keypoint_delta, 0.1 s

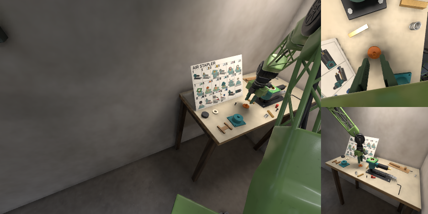R 600 643 696, 0 100 0, 39 0 -92, 28. Base. Head 23 45. Camera 692, 0 71 71, 100 0 0

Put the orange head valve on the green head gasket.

R501505500 B500500500
